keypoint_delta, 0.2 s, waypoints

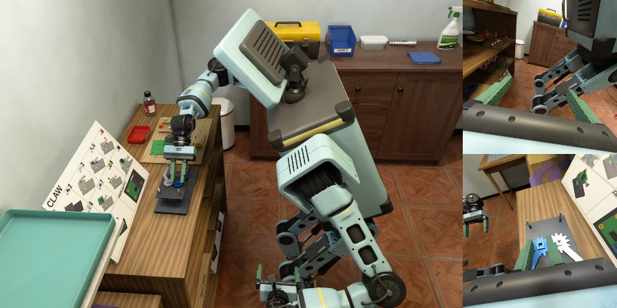R -232 895 957, -10 65 -76, -99 0 13, 26. L 111 1087 701, 11 27 96, 99 -1 -11, 110. Base. Camera 1839, -3 63 77, 100 4 0

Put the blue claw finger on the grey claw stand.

R501499499493501502502501501 L500500500500500500500499501 B501500500
